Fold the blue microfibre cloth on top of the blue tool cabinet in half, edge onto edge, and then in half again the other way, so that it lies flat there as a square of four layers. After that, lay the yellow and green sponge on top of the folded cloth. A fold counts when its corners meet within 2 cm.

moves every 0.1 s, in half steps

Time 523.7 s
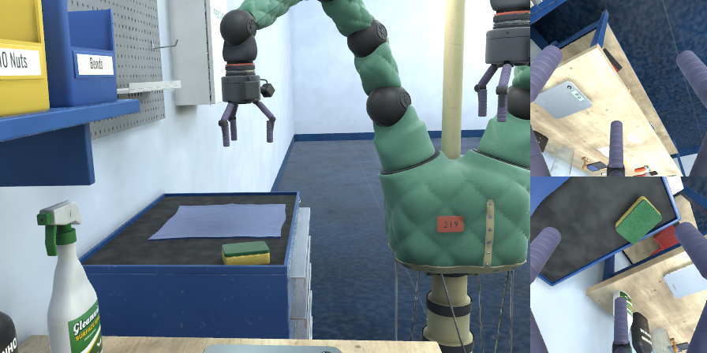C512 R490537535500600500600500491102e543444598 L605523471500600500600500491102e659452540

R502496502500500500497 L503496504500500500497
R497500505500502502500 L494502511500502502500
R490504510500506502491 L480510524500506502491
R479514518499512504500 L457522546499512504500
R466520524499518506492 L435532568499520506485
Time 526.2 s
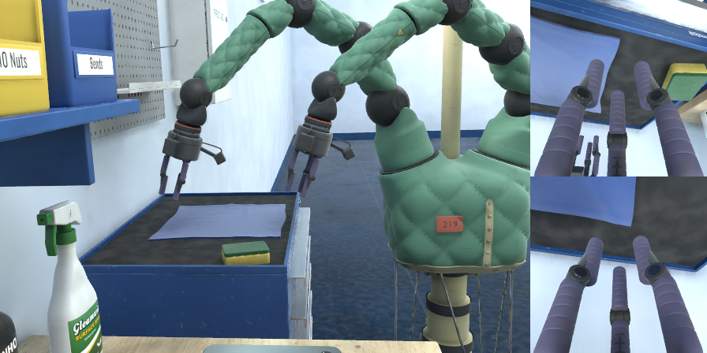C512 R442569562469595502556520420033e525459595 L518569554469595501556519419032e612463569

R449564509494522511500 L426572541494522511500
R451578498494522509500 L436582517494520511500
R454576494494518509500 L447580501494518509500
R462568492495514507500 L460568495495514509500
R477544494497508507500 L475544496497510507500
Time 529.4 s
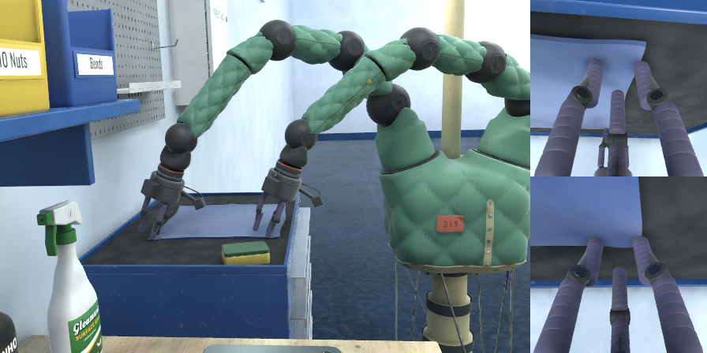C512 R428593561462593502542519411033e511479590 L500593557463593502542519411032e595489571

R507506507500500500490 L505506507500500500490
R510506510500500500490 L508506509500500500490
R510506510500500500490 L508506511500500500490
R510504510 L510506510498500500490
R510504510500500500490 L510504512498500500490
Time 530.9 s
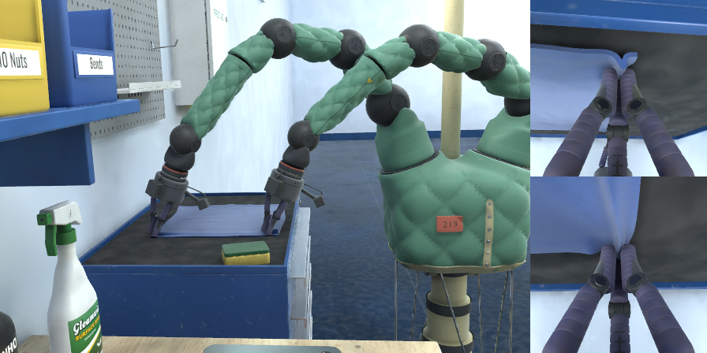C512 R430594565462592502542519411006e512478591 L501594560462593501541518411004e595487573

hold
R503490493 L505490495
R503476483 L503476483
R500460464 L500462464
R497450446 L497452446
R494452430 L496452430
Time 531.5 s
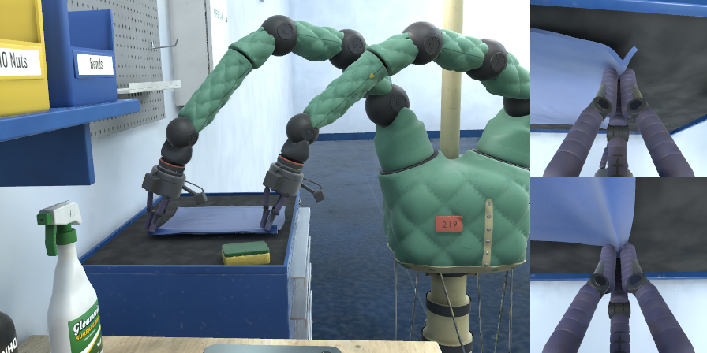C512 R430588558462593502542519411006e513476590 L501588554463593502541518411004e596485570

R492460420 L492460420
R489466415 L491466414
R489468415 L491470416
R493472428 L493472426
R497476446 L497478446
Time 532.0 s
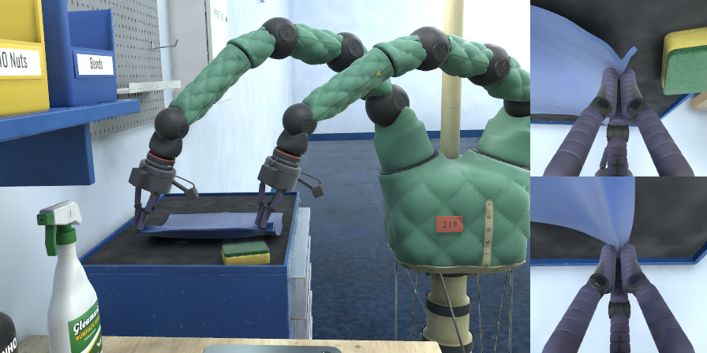C512 R427582541463593502542519411006e513478582 L498582536463593502541519411004e598489562

R499484470 L499484470
hold
L502494498
hold
hold
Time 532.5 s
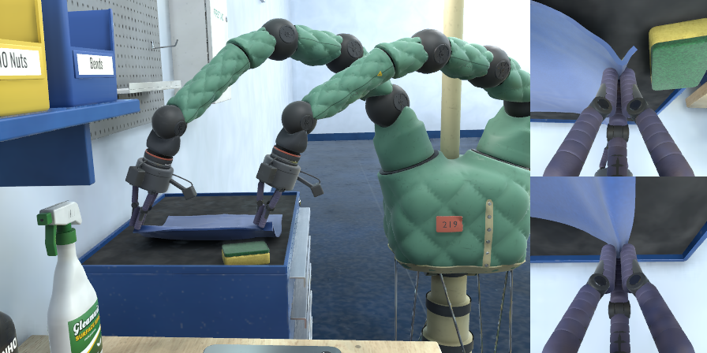C512 R427581538462593502542519411006e513479580 L498581534463593502541518411004e598490560

hold
R505488517496500501500 L507488519502500502500
R509476537494500501500 L509476539505500505500
R512460567488498502500 L514458569508500509500
R515448587486498502500 L518446590510502510500
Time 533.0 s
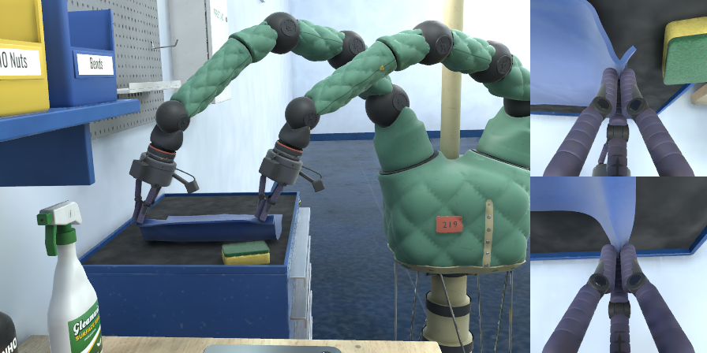C512 R428577544462592498542516411006e514475584 L499577540460591504541522411004e599486561

R516444603484496503500 L518444604512502512500
R515450611482496503500 L517450611512504512500
R514462613483496505500 L516462613514504512500
R512476616483498505500 L514476615514504512500
R510492616485498505500 L514494615514502512500
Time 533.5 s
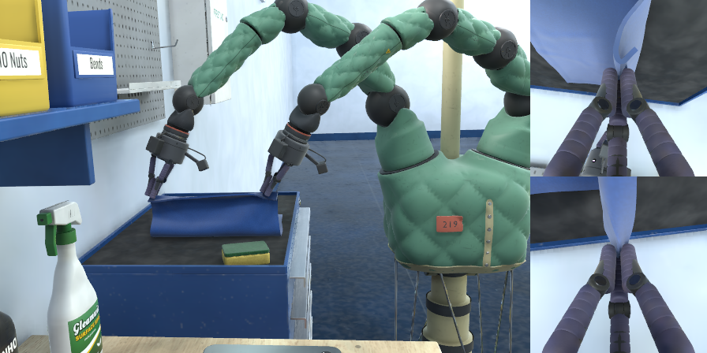C512 R431569567459590486544506410006e521462599 L502569563452587513537533413004e605472570

R510508614484498503500 L514510613513502514500
R509528610484496503500 L513530609513502514500
R510546606484496503500 L512544605512504512500
R510556594487496504490 L512556593510504510500
R508562582489498504500 L512562581510502508500
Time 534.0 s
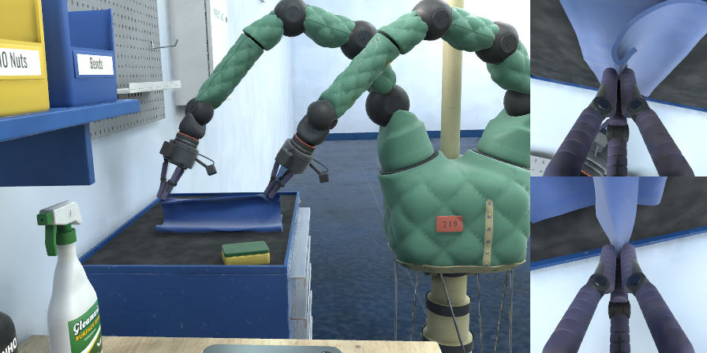C512 R432578589458587475546497411006e522463608 L504577585445581521532543416004e605471580

R507560564 L509562563508502509500
R507560550494500503500 L509562549
R507554537494500503500 L507556537505502505500
R505546530 L505548530
R503530520 L505532519
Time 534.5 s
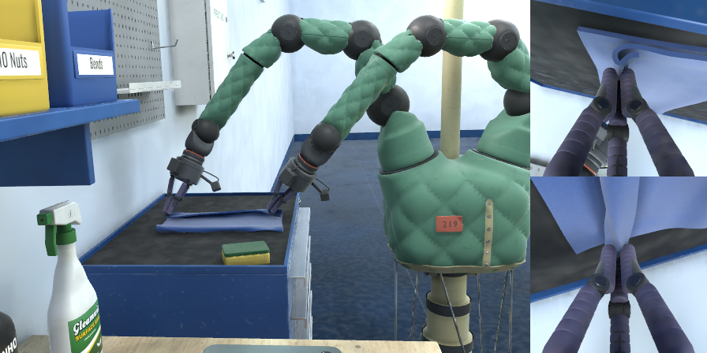C512 R433590599457586471546494412005e521474613 L505590595442578524530547417004e604481584

hold
R503502504 L505504505500500502500
hold
hold
L502496502
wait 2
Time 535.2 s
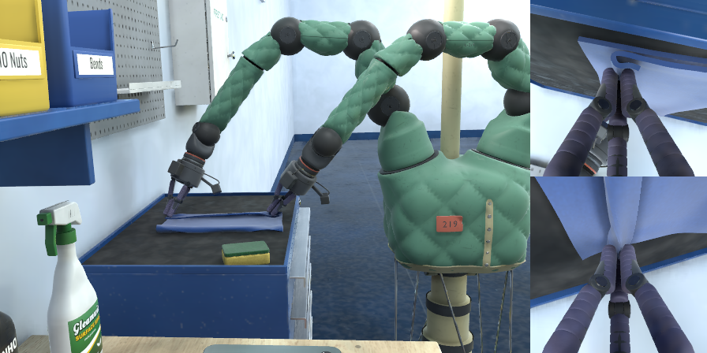C512 R433591599457586471546494412005e520475613 L505591595442578524529548417004e604483585

R502496502498498500528 L504496501500500500528
R502494502
hold
R502496502500500500500
R502496502
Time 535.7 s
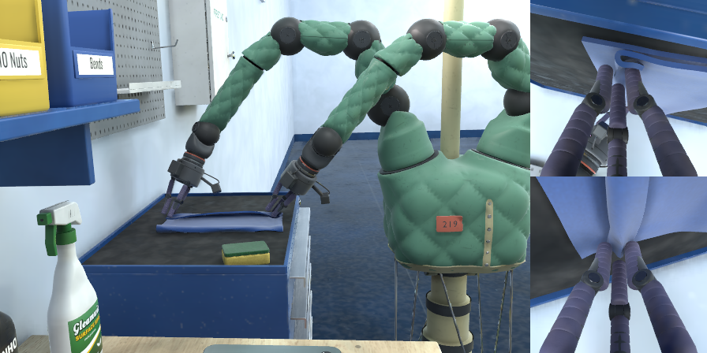C512 R433591599457585471547493412022e520475613 L505591595442578524529548417021e604483585

hold
hold
hold
hold
L503500504
hold
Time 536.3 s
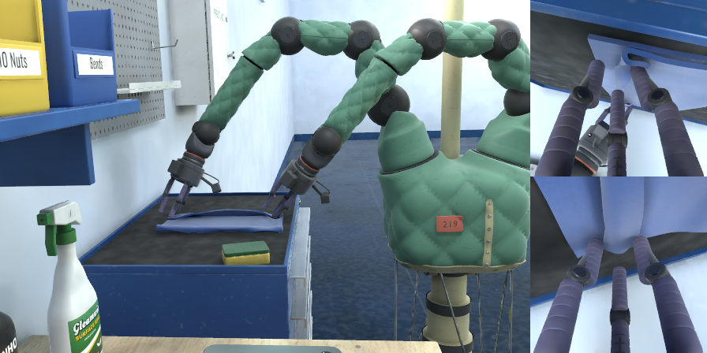C512 R433591599457586471547493412033e520475613 L505590595442578524529548417031e604482585

hold
R507480505 L508482501
R509462506 L514466498
R514442508 L523444490
R514434508502498502503 L531434478500500498500
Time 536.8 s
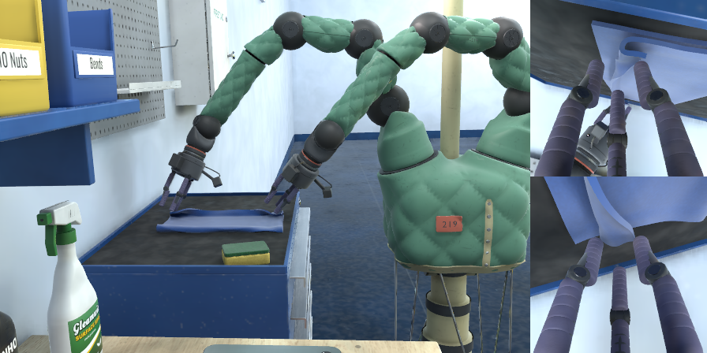C512 R434585600457585471547493412033e522472613 L507585594442578524529548417032e606479585

R515448505514490500500 L543438456499500494500
R508466501524482500505 L555450431496500489500
R505486495534476498500 L565464409493500485500
R501494492536474498503 L569468396491500483500
R502496489538472495500 L574472391491500481500
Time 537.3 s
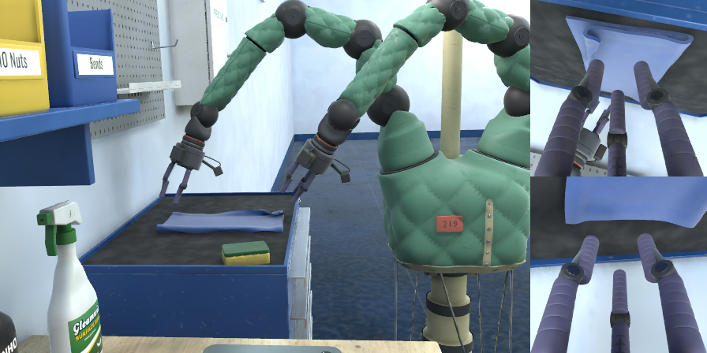C512 R435580599461590482559509420041e523464611 L518576578448583521533542416032e613466576

R502496489536472496500 L576472391491500481500
R503498491537470493503 L576472391491498481500
R503498493535470494505 L579470393491498481500
R503500493537470491500 L581470394490498479500
R501500494535470492500 L586472398490500479500
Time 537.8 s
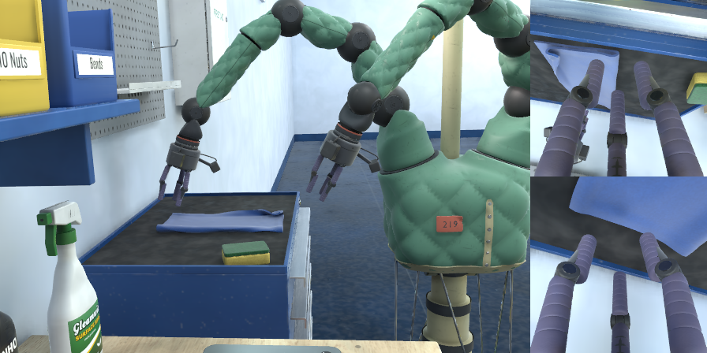C512 R436581597468595499575525439046e520463607 L534570555459590516539532414032e623459565

R501504494535472490500 L595476406491500481500
R501506494533472490500 L602476413491500483500
R503508493531474491500 L610478420491500483500
R503508493530472489500 L612478423491500483500
R503508493530472487500 L615478425491500481500
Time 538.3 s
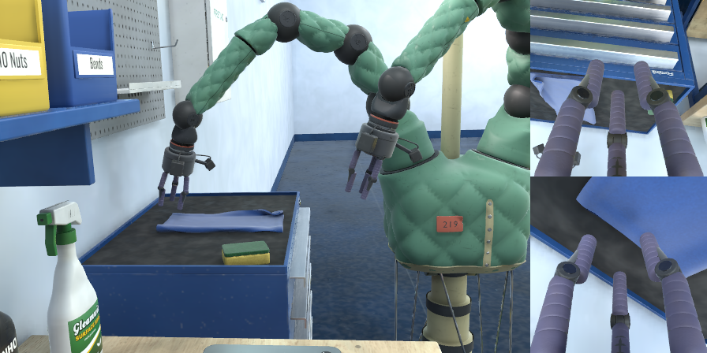C512 R436583595474595516588530462046e517467603 L556566537470595510542523412032e636453557

R503510493530472487500 L615478425491498481500
R503510493530474485500 L617478427491498481500
R503510493528474485500 L615480427491500483500
R501508492526476485500 L611480430491500483500
R503508493524478486500 L604482433491500485500
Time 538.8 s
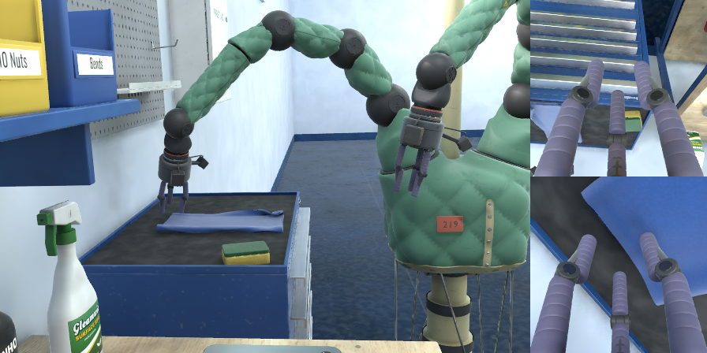C512 R436585593480593531596525486046e513473597 L579562522481598505544512411032e651449553

R503508495520482486500 L586484446494500487500
R504506497514486489500 L564488460494500491500
R502500500509492494500 L537492479497500492500
hold
hold
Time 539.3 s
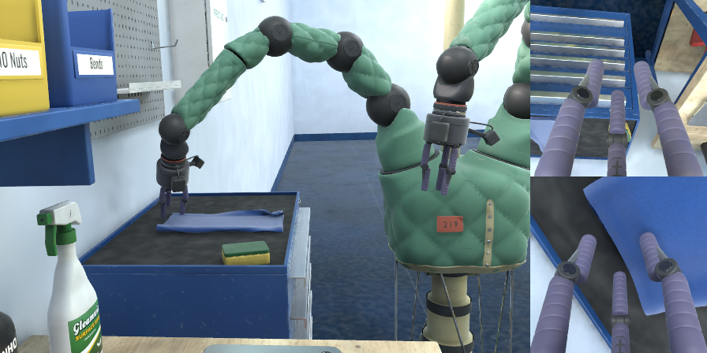C512 R436587593483591538598520496046e511476594 L589560515487599502545508411032e657447552

L504496501
hold
R502496502
hold
R504496501
R520498499
R544498496
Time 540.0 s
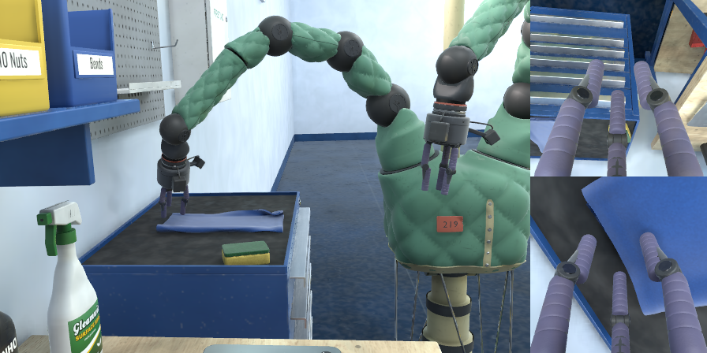C512 R437587592483591538598520495046e511476594 L589560515487599502545507411032e657447552

R578500490
R603500488
R624502486498500500500
R631502485
R633502485
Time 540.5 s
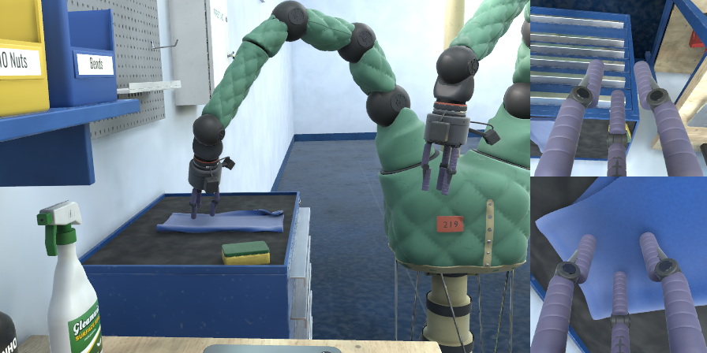C512 R459588589482591537598521496046e520467595 L590560515487599502545507411032e657447552

R631502483
R618504487
R603506494
R589506499
R580506504e534494506
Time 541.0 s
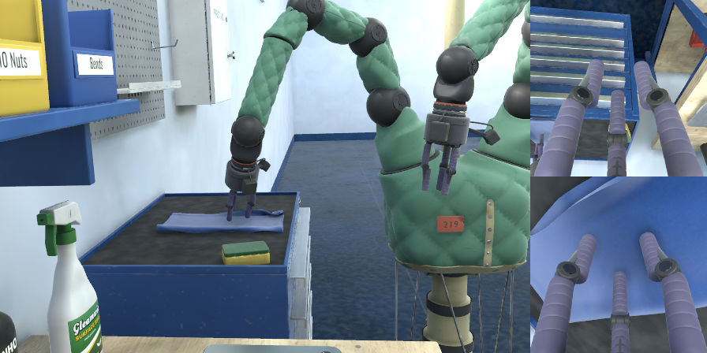C512 R482589587482591537598521496046e530461596 L590560515487599502545507411032e657448552

R567506511 Le495496493
R557504523
R544500533
R538498540
R534498545
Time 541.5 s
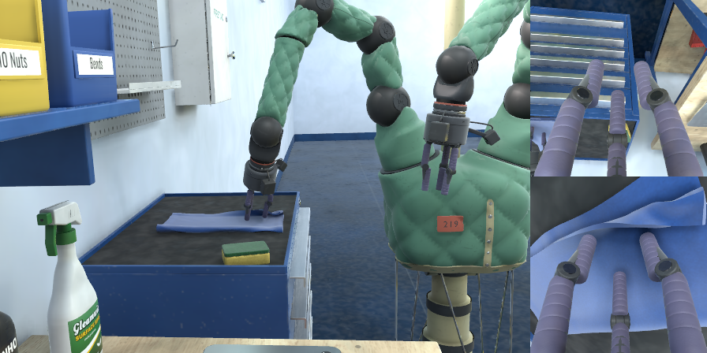C512 R492590592483591537598521495046e536459599 L589560515487599502545507411032e657447552

R533496547
R532496545
R532496545
R532496545
R528492546
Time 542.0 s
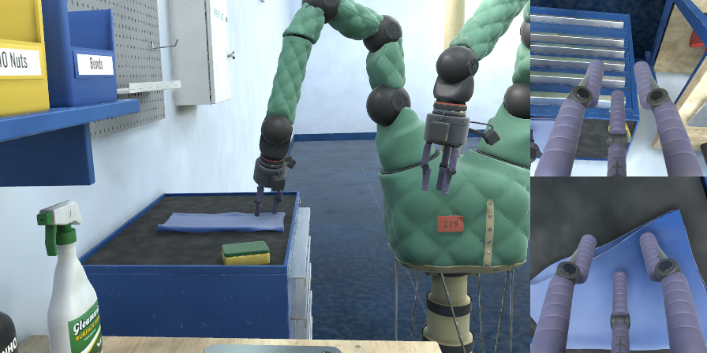C512 R499590601483591537598520495046e541457603 L590560515487599502545507411032e657447551

R521476539
R509458531
R489448518
R467452508
R432464494
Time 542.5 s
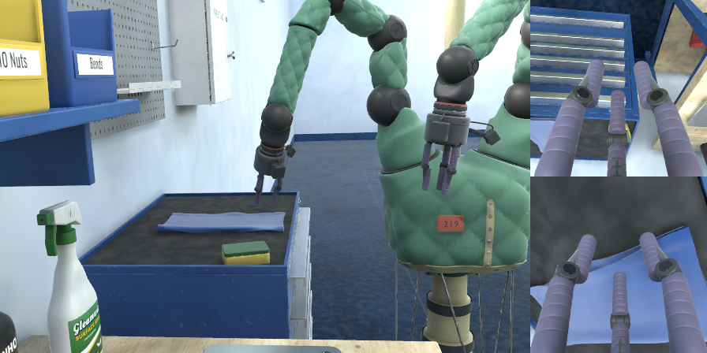C512 R497583606483591537598521495046e546451606 L590560515487599502545507411032e657447551

R399478481500500500500
R379488472
R373494472
R373500472
R373504472
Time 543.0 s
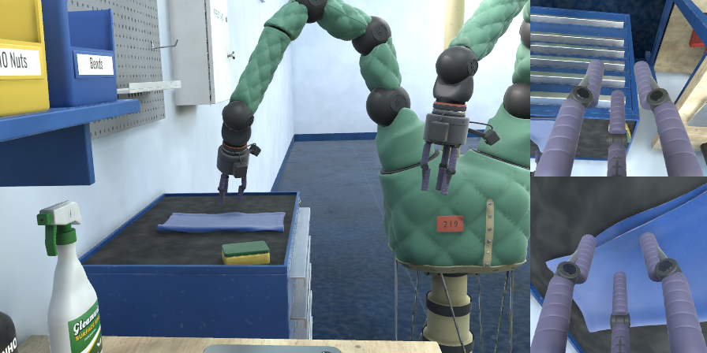C512 R472581600483591537598520495046e533456602 L589560515487599502545507411032e657447551

R373510472
R373512472
R375516473
R384514476
R405512480
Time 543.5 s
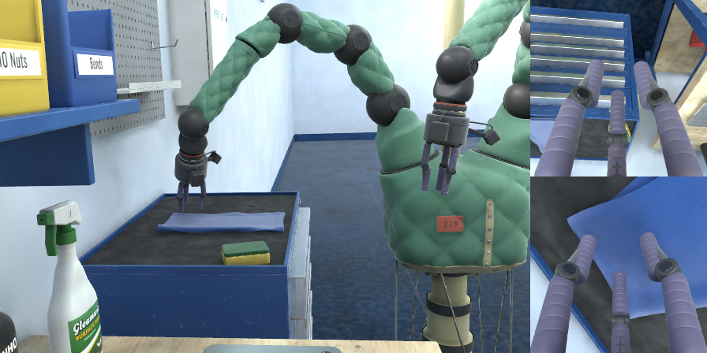C512 R445585594484592537598520495046e517468597 L589560515487599502545507411032e657447552

R430508484
R462502492
R483498497
hold
hold
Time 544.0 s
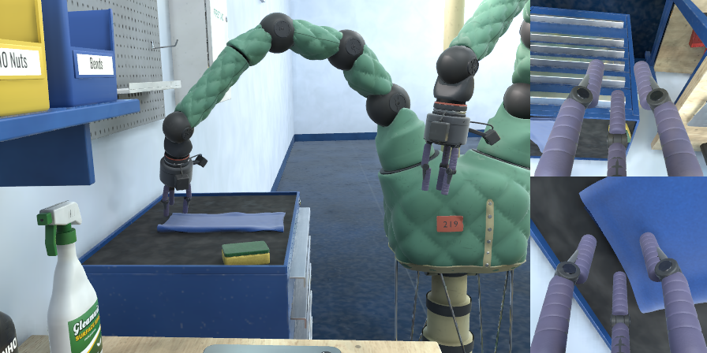C512 R438586592483591537598520495046e512474595 L590560515487599502545507411032e657447552

hold
hold
R505508503
R505520505500502500500
R505526505500504500500
R503526506
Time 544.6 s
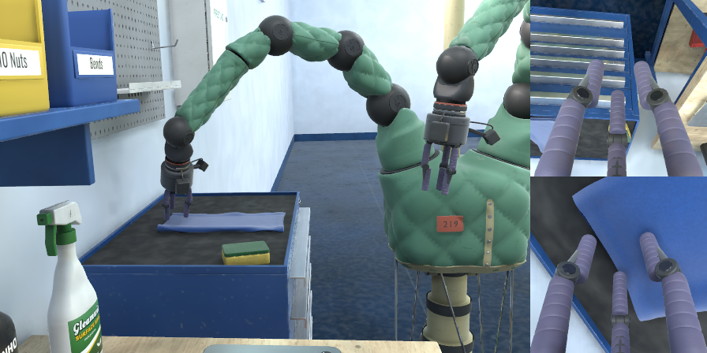C512 R438589593483591537598520494046e511476595 L589560515487599502545507411032e657447552

R503520504
R502516502
R502508502
hold
hold
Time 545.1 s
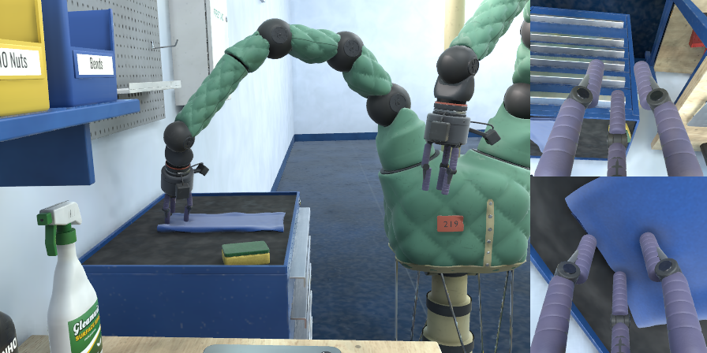C512 R438592593483591537598521494046e510478594 L590560515487599502545507411032e657447552

L500498502
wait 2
R505506503
R505508503
hold
R505510503
R507512503500500500490
R511512502
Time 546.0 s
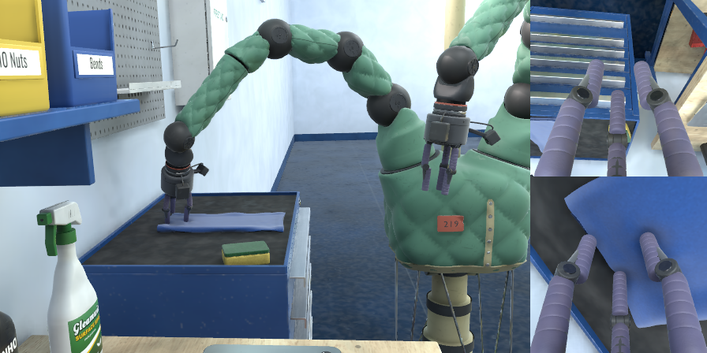C512 R438592593483591537598521494046e510478594 L590560515487599502545507411032e657447551

R514512502500498500490
R516514501
R518512501500500498490
R517512503500500498490
R521512502502500498490
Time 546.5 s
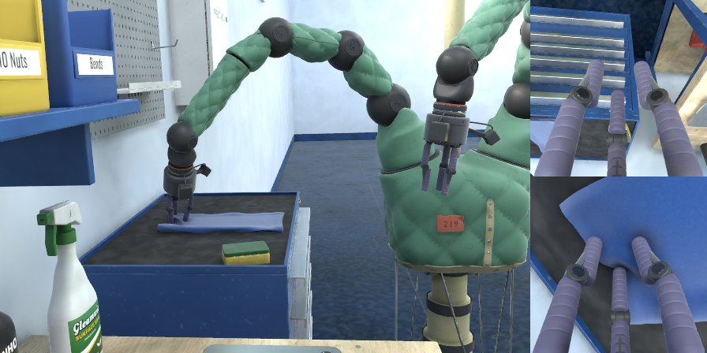C512 R440592593482591536598521494035e511477594 L589560515487599502545507411032e657447551

R521514502502500498490
R523514502
R521512502500500498490
R521512502500500498490
R517512503502500498490
